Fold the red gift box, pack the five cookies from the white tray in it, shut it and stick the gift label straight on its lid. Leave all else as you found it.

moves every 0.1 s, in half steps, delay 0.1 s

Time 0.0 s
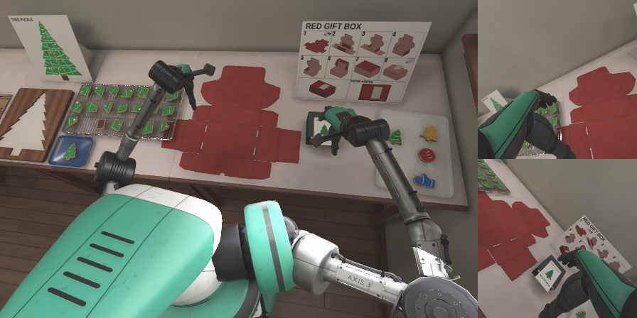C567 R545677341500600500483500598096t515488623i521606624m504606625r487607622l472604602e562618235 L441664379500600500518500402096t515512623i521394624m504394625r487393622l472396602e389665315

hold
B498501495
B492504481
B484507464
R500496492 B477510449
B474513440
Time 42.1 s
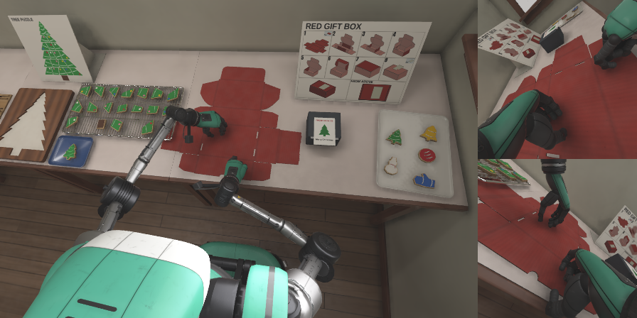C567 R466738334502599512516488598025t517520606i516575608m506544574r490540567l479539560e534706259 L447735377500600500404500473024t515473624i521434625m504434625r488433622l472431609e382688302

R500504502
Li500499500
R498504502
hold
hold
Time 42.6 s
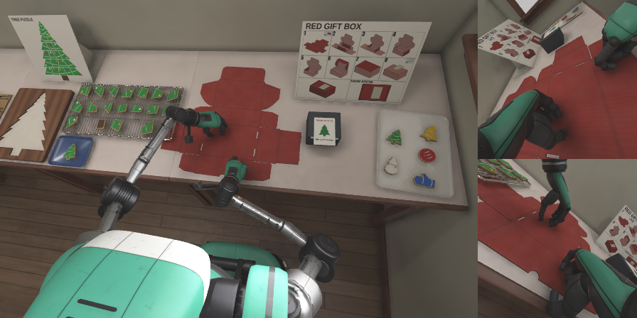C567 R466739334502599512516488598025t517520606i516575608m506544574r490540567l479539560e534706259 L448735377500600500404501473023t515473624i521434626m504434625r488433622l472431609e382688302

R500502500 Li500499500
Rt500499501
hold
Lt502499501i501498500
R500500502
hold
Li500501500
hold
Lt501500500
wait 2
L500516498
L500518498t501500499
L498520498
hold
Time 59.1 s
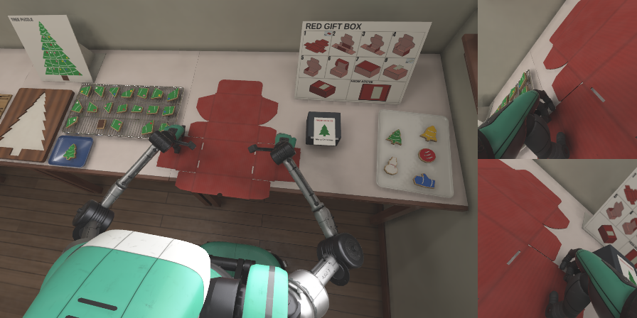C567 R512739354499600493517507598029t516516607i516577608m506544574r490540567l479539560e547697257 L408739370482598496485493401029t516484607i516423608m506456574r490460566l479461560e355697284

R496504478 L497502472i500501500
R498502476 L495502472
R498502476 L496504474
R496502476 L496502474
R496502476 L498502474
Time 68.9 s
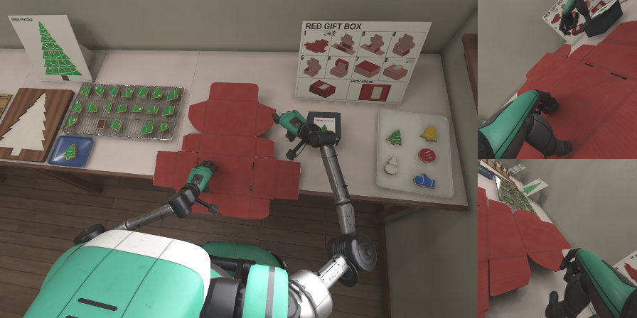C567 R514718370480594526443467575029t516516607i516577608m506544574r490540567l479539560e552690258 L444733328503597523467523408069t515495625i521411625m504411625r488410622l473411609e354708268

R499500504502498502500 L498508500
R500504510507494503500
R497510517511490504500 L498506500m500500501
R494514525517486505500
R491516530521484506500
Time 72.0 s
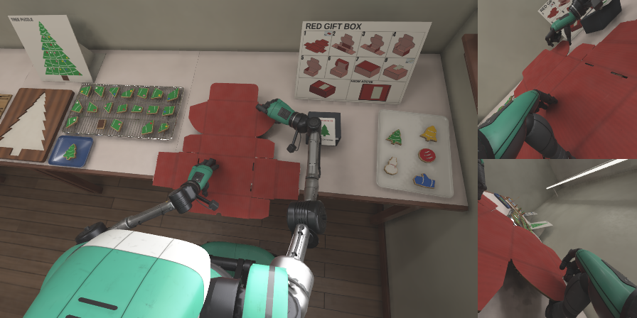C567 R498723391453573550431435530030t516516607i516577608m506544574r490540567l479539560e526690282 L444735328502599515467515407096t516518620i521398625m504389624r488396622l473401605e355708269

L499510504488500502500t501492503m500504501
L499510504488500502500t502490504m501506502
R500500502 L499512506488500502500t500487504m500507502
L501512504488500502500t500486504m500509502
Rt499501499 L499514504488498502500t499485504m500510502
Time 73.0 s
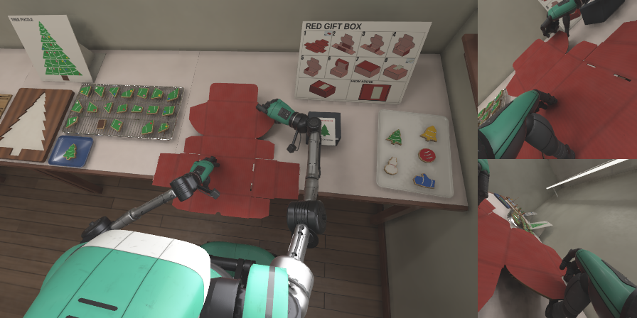C567 R498723391453573550431434530029t516517607i516577608m506544574r490540567l479539560e525690282 L444735330501600501470502405096t514508624i521397625m505392624r488396622l473401605e360708273

L499516496494488503500m499514502
L501516496494488503500t502498500m498514502
L501516496494488503500m498514502
L503516495494488501500t503499500m498514502
L503516495494488501500t504499500m498514502
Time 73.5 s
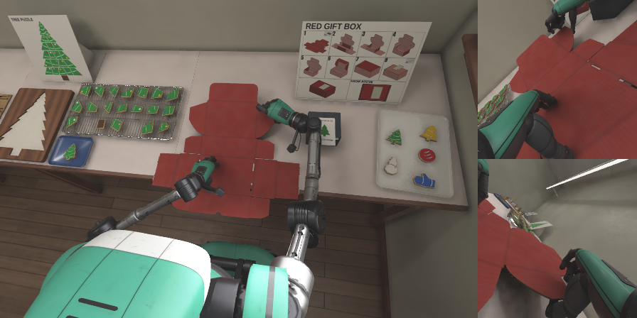C567 R498723391453573550431434530029t516517607i516577608m506544574r490540567l479539560e525689282 L446735330500600501479501402095t513506623i521397625m505395624r488396622l473401605e364710274

L505516495492488501500m498514502
L503516493492490501500
L501516494492492503500t502500501m498514503
Rt500499500 L501516494492494503500m499514503
hold
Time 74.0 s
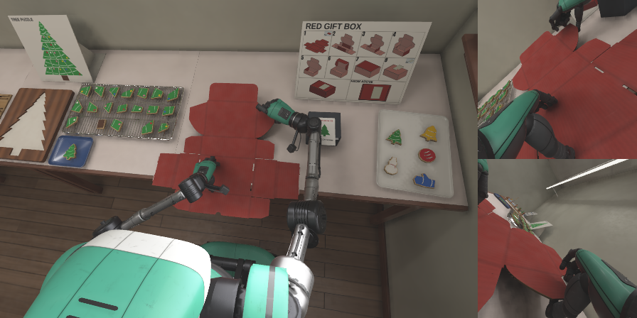C567 R498723391453573550431434530029t516517607i516577608m506544574r490540567l479539560e525689282 L447735330500600501486501401094t516506624i521397625m504396625r488396622l473401605e367711274

Lm499514502
hold
Lm499514502
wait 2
R499496496499498496500t500501499
R499490492501498494500 Lt500500499m500515502
R498482486505496491500 Lm500514502
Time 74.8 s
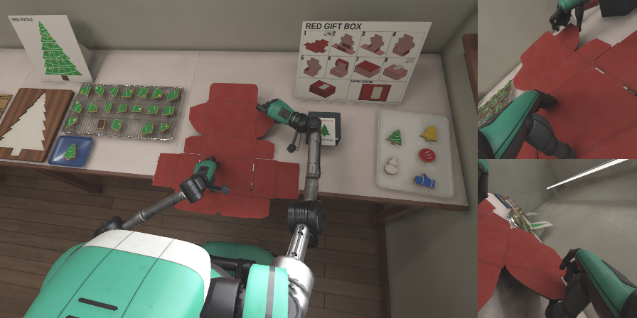C567 R498723391454573550430436530029t516516607i516577608m506544574r490540567l479539560e527690281 L447735330500600502487502401093t517506624i521397625m503398625r488396622l473400605e367711274

R497478482507494491500
R495472483509492492500 L497516494t499502501m500511502
R495472483509492494500e522504484 Lt499503501m500509502
R497470482511492494500 Lt499503500
R497472480511492494500 Lm501508501
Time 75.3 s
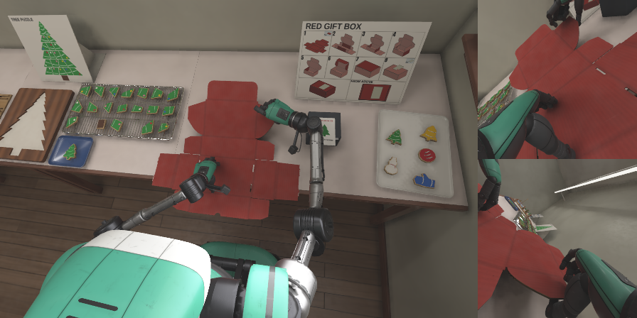C567 R497717387456573552424439522029t516517607i516577608m506544574r490540567l479539560e531693277 L447735330500600502487502401094t516508624i521397625m503400626r488396622l473400605e367711274

R496474478511492494500 Lm501507501
R494474479513492494500 Lm501506501
R496476478513492494500 Lm500505501
R496476476515490495500t500499500 Lm500504502
R498478476516490497500
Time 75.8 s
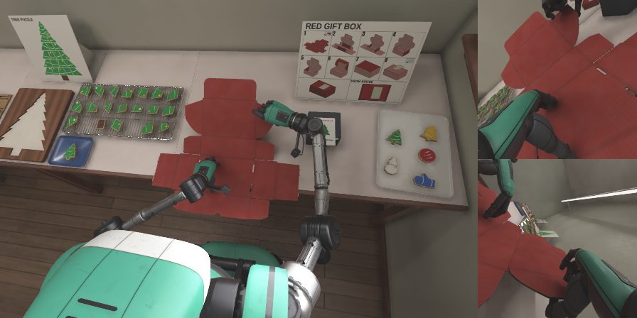C567 R496710381456569558419442508029t516517607i516577608m506544574r490540567l479539560e536696271 L447735330500600501487501401095t515509624i521397625m504400625r488396622l472400604e367711274

R498480476516490497500 Lm500503502
R498482474516490497500
R498482474518490499500 Lm500502501
R498482474518490499500
R497484472516490497500t500501499 Lm501501501
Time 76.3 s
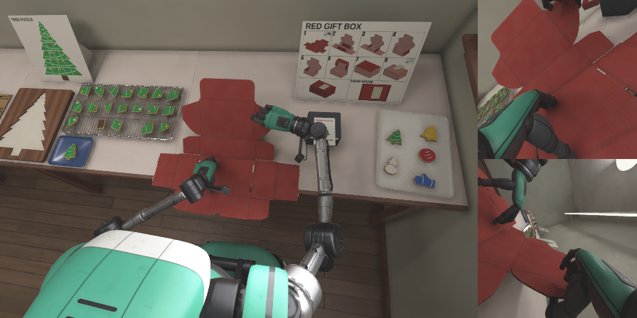C567 R495704374452559565418444491030t516516607i516577608m506544574r490540567l479539560e538699266 L447735330500600501487501401096t515509624i521397625m504400625r488396622l472400604e367711274

R498484474516490497500 Lm501501501
R498488476516490497500 Lm501500501
R499490480514492498500
R500494486508494499500 Lm500499502
hold
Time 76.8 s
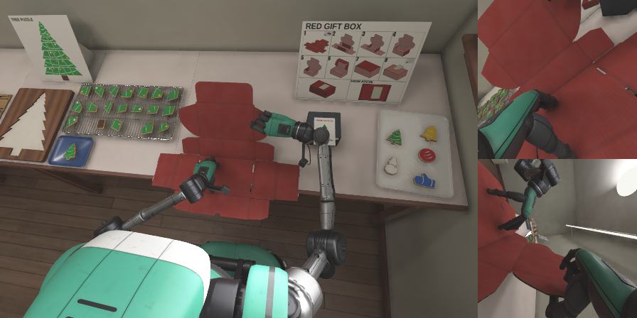C567 R495700367448551568418448477029t516517607i516577608m506544574r490540567l479539560e539700262 L447735330500600501487501401096t515509624i521397625m504399625r488396622l472399604e367711274

R500500498 Lm500498502
R500500500500500500500
hold
L498516498m501497501
R500500498502500500500
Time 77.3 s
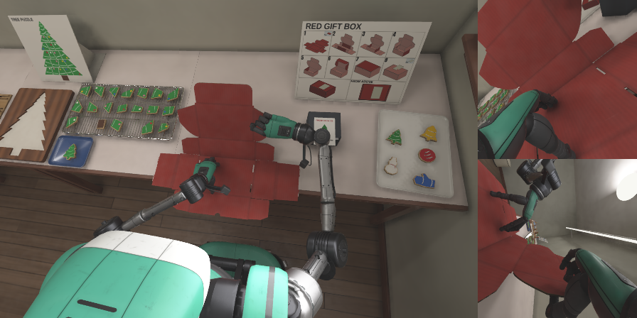C567 R494700367447551568418448475029t516517607i516577608m506544574r490540567l479539560e539701262 L447735329500600501487501401096t515509624i521397625m504398626r488396622l472399604e367711274

R501498492504498499500t501500500
R499496484508496497500e512502486 Lm500496500
R498494478511494496500
R498494474514494498500 Lm500496500
R499492472514494498500
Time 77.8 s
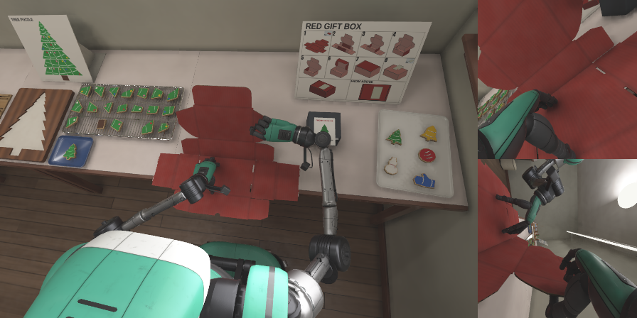C567 R494698362446546570418453468029t516516607i516577608m506544574r490540567l479539560e541702258 L447735329500600501487501401096t515509624i521397625m504398625r488396622l472399604e367711274

R497494472513492496500
R495496472513490496500 Lm501496501
R495496472513492496500
R498498474514492498500 Lm501495501
R498498474514494500500
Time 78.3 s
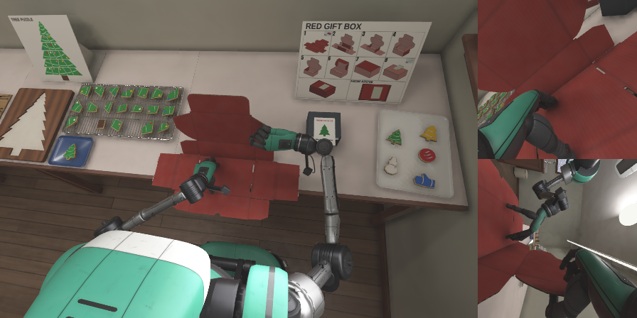C567 R493697355443540572419460458029t516516607i516577608m506544574r490540567l479539560e542703254 L447735329500600501487501401096t515509624i521397625m504398625r488396622l472399604e367711274

R498500474514494500500
R497500472516494499500 Lm500495500
R497500472516494501500
R498502474514496502500e501508473 Lm500494500
R498504474514496502500
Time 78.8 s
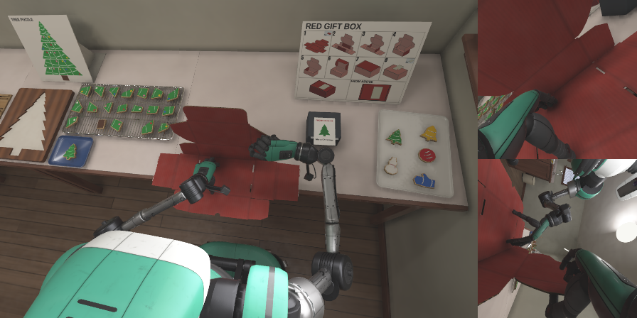C567 R492696346439528574422468447029t516516607i516577608m506544574r490540567l479539560e542707246 L447735329500600501487501401096t515509624i521397625m504397625r488396622l472399604e367711274

R497504472514494502500
R497506472514494500500
R498506474516496499500
R498508474516498499500t500500499
R496508474514498500500
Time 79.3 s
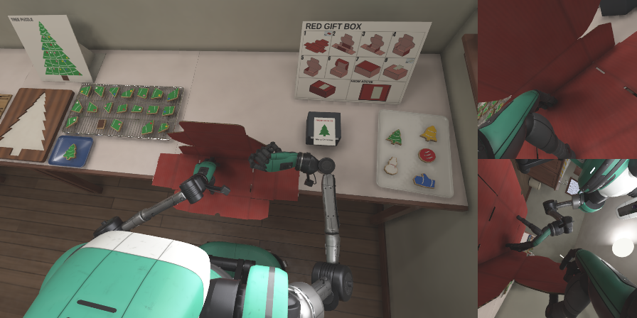C567 R491696339436517575424476440029t516516607i516577608m506544574r490540567l479539560e541709239 L447735329500600501487501401096t515509624i521397625m504397625r488396622l472399604e367711274

R496510474514498500500
R496510474516498499500 Lm501494501
R496512474516500497500
R496514476516500497500e498506468
R496514476516500497500
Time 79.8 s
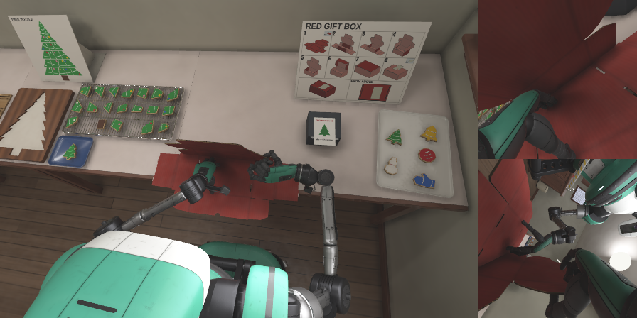C567 R490699331436507576424487437029t516517607i516577608m506544574r490540567l479539560e540712231 L447735329500600501487501401096t515510624i521397625m504397626r488396622l472399604e367711274

R497514482514500500500 Lm500493500
R498510488510500500500t501499500
R499506496
hold
hold
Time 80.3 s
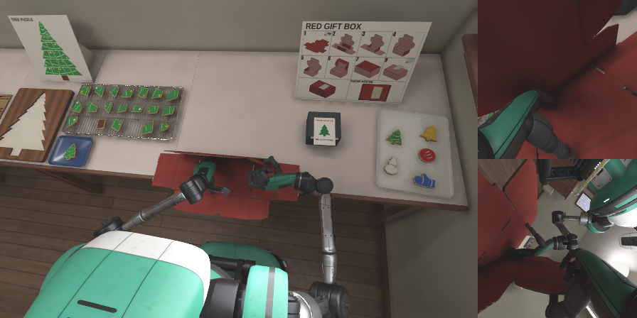C567 R490700328436502577424492436030t516516607i516577608m506544574r490540567l479539560e539713227 L447735329500600501487501401096t515510624i521397625m504397626r488396622l472399604e367711274

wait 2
R499504506500500500500
hold
Lm501493499
Rt501500499
hold
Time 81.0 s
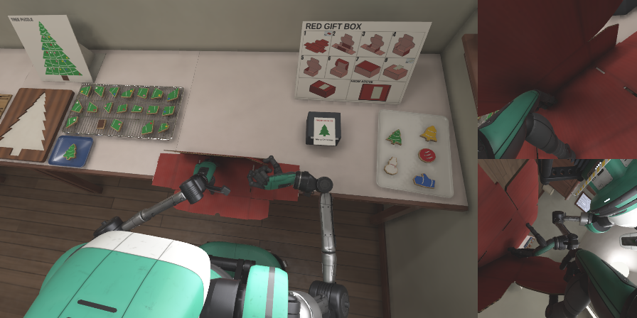C567 R490701328436502576424493436030t516516607i516577608m506544574r490540567l479539560e538713228 L447735329500600501487501401096t515510624i521397625m504395625r488396622l472399604e367711274

R500500502
R501498506496500501500 Lm501496501
R502494512492500501500
R503490518486500500500
R504488524482500501500t499500500 Lm500497501
R502486526482500501500 L498516500
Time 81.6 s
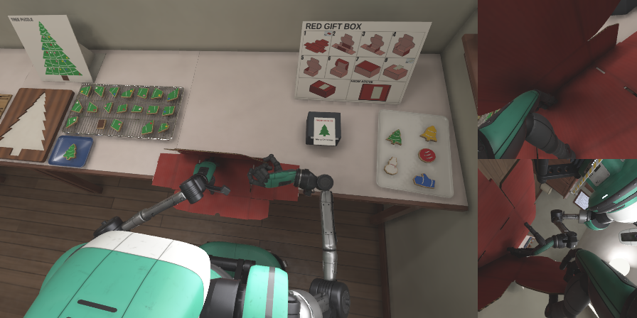C567 R490699330435506576424489436029t517517607i516577608m506544574r490540567l479539560e540712230 L447735329500600501487501401096t515510624i521397625m504395625r488396622l472399604e367711274

R502486526482500503500
R503488528484500503500 L498516500
R503492530484500503500 Lm500498501
R503494530484502501500
R503494530484504501500
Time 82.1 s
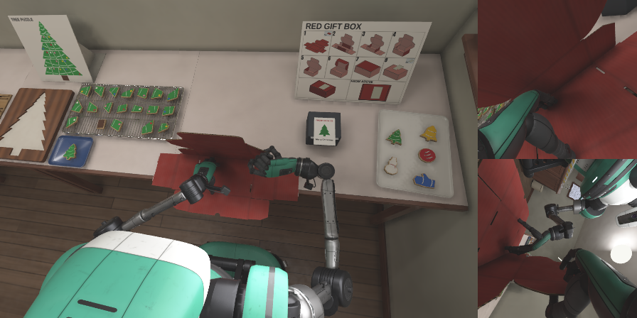C567 R491696337435516574425477439029t516516607i516577608m506544574r490540567l479539560e541710238 L447735329500600501487501401096t515510624i521397625m504395625r488396622l472399604e367711274

R501496530484504501500
R503498530486504500500 Lm500499501
R502498524490504500500
R501500518492504499500
hold
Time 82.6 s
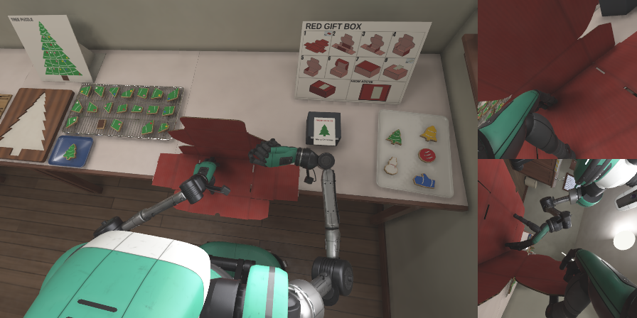C567 R492696344437526573423469445029t516516607i516577608m506544574r490540567l479539560e542707245 L447735329500600501487501401096t515510624i521397625m504395625r488396622l472399604e367711274

hold
Lm500500501
hold
Lt500495500i500503500m500502500r500502500l500503501
L498514502t500493500i500505500m500505500r500504500l500504502
L499514504i500505500m500506500l500505502
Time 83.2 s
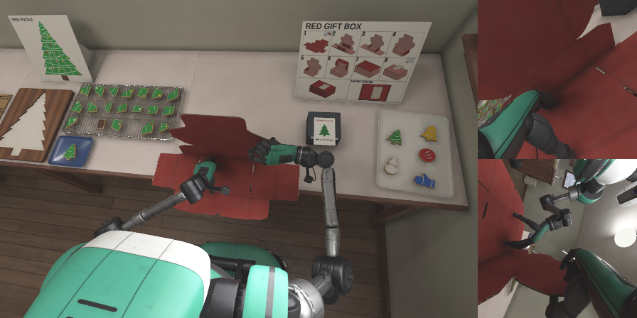C567 R492696345438527574422468446029t516516607i516577608m506544574r490540567l479539560e542707245 L447735329500600501487501401092t515506624i521401625m504396624r488398622l473403606e367711274

L501514506t500493500i500505500m500507501r500504500l500505502
Rt501500500 L501512508t500492501i500505500m500508501r500504500l500505502
L502514510t500492501i500505500m500508501r500504500l499506501
L504514511494500499500t500493500i501505500m500507501r500504500
L504514511t500494500i501506500m500506501r500504500l500504500
